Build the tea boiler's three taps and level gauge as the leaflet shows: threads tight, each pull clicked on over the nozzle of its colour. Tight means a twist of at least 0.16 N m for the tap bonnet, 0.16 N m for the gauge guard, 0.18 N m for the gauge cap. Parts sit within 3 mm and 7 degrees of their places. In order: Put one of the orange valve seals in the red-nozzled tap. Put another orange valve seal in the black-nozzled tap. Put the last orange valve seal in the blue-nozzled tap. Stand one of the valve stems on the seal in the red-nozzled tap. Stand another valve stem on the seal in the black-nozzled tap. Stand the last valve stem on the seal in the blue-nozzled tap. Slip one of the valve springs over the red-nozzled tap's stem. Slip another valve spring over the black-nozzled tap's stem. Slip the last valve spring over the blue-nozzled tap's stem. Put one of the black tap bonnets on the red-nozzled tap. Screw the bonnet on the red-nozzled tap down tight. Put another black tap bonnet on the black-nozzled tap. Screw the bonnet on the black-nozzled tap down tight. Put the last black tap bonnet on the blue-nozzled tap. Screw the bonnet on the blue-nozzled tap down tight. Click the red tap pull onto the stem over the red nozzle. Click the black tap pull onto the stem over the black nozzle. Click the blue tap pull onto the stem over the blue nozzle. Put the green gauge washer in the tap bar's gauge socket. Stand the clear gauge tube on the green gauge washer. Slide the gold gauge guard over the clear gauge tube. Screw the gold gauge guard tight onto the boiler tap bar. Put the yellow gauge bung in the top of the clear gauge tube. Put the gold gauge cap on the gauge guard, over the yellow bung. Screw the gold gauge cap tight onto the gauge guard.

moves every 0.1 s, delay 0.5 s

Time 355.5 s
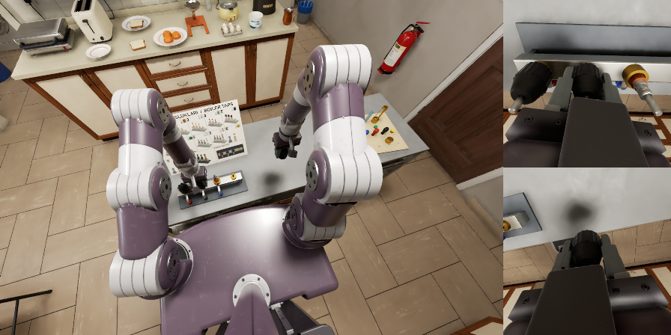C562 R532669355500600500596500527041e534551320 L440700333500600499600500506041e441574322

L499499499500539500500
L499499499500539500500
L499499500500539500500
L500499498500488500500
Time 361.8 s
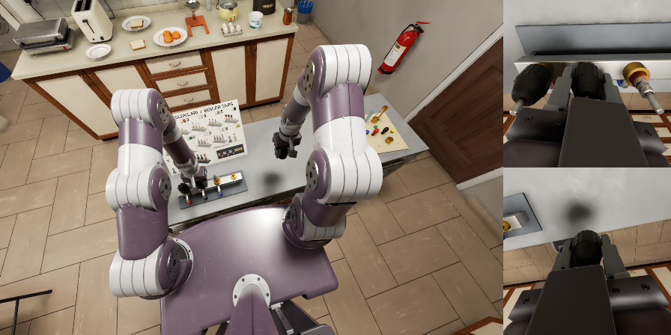C562 R532669355500600500596500527041e534551320 L440700333500600499600500509044e441574322

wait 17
L500499499500501500500
L500499499500505500500
L500499499500510500500
L500499499500510500500
L500499499500507500500
L500499499500499500500
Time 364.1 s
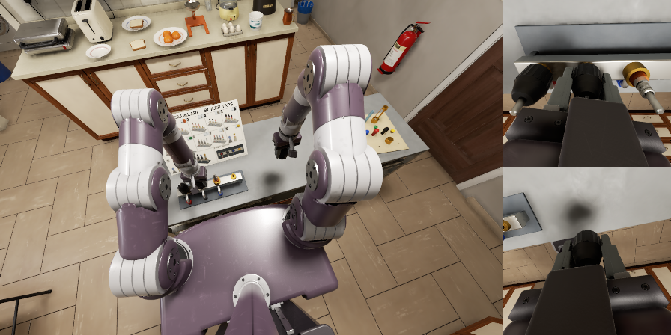C562 R532669355500600500596500527041e534551320 L440700333500600499600500509042e441574322

hold
hold
hold
hold
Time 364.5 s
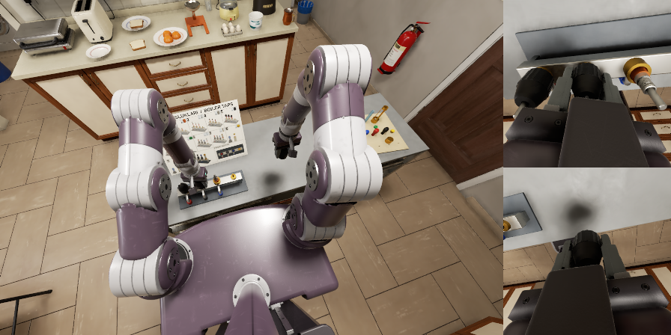C562 R532669355500600500596500527041e534551320 L440700333500600499600500498042e441574322

L500499499500499500521
hold
hold
hold
hold
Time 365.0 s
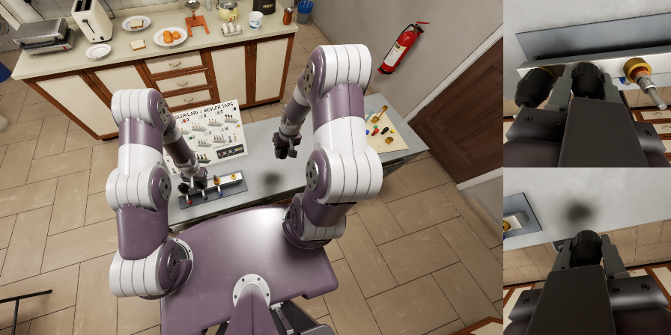C562 R532669355500600500596500527041e534551320 L440700333500600499600500499042e441574322

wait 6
R492500497 L500491499
R482501495 L500482499501499500500
R473501493 L499474499501497500500
R467501491 L499468498500497500503
R464502491 L499466499500497500500
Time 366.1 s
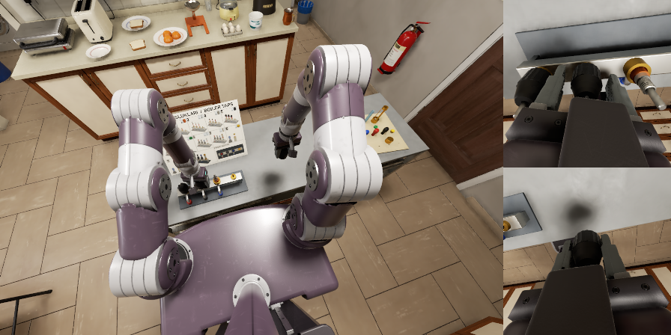C562 R532669355500600500596500527041e534551320 L440700333500600499600500500063e441574322

R464502491 L498467498501496500497
R465502492500499501500 L492472496500495500497
R465501492 L485477494500493500500
R464501491 L477482491500491500497
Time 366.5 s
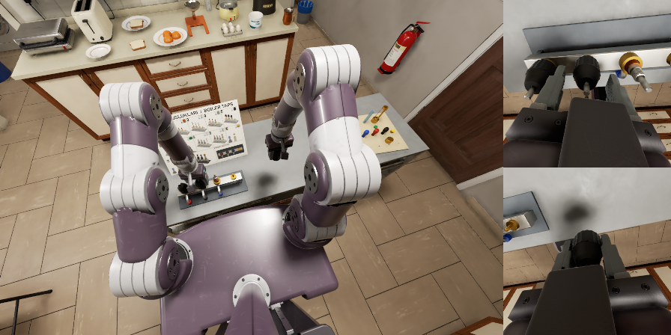C562 R523670353501600500596499526041e530551320 L440691333500600500600500502063e441567319

R464502490 L471485488499490500500
R464502491 L469487488499490500497
R464502491 L470489488500491501500
R465502491 L470492488500494501497
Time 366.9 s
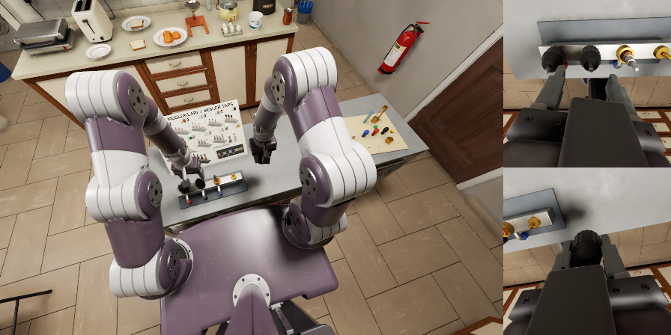C562 R508671350501600500596499527041e521553319 L438678332500600501600500509063e440556311

R465502491 L469494489
R464502491 L468495490500499500497
R465503491 L468496490
R465503491 L468497490500500501496
